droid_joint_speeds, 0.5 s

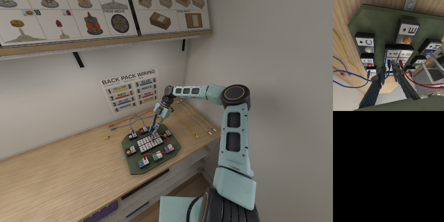R joints 24 69 65 85 -26 69 -106, 466 248 91, -42 41 -81, -61 -79 -8, 21. Torso joints 380. Head 2 42. Camera 4 139 683, 74 3 -67, 4 -100 0

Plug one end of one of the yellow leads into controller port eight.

[0.05, -0.19, 0.14, -0.31, 0.05, 0.48, -0.26, 0.85, 0.000, 0.00, 0.00]
